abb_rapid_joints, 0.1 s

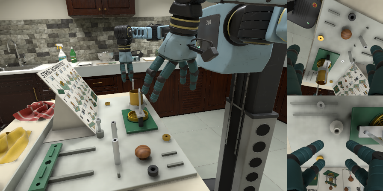R joints 88 47 -88 108 -91 92 142, 449 -163 175, -1 0 -100, -17 99 0, 35, tips 19 -26 131, 19 25 131, -19 26 131, -19 -26 131. L joints 98 100 -80 142 -73 87 75, 315 279 251, 13 -22 -97, 85 52 0, 112, tips 18 66 131, 19 -66 131, -19 -66 131, -19 66 131. Torso joints 756. Base. Camera 398 680 377, -3 -94 -34, -100 5 -4
T_ROB_R: MoveAbsJ [88.2,46.9,-87.5,108.5,-90.6,91.6,141.9], vmax, fine, tool0;
T_ROB_R: g_MoveTo 35.2;
T_ROB_R: Set_thumb [18.9,-26.0,131.5];
T_ROB_R: Set_index [18.6,25.5,131.1];
T_ROB_R: Set_middle [-18.6,25.8,130.9];
T_ROB_R: Set_ring [-18.6,-26.0,131.1];
T_ROB_L: MoveAbsJ [98.1,100.3,-80.5,142.5,-73.0,87.1,75.1], vmax, fine, tool0;
T_ROB_L: g_MoveTo 111.7;
T_ROB_L: Set_thumb [18.5,66.2,131.4];
T_ROB_L: Set_index [18.6,-65.9,131.3];
T_ROB_L: Set_middle [-18.6,-65.8,131.4];
T_ROB_L: Set_ring [-18.6,65.9,131.0];
Set_torso [756.2];
Set_base [0.0,0.0,0.0];

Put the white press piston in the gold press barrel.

T_ROB_R: MoveAbsJ [84.9,46.4,-89.5,108.3,-94.3,88.1,142.3], vmax, fine, tool0;
T_ROB_R: g_MoveTo 35.4;
T_ROB_R: Set_thumb [18.9,-25.9,131.5];
T_ROB_R: Set_index [18.6,25.1,130.9];
T_ROB_R: Set_middle [-18.6,26.2,131.0];
T_ROB_R: Set_ring [-18.6,-25.5,130.8];
T_ROB_L: Set_thumb [18.5,66.1,131.4];
T_ROB_L: Set_index [18.6,-65.1,131.3];
T_ROB_L: Set_middle [-18.6,-65.1,131.4];
T_ROB_L: Set_ring [-18.6,65.2,131.1];
Set_base [-0.1,0.0,0.0];
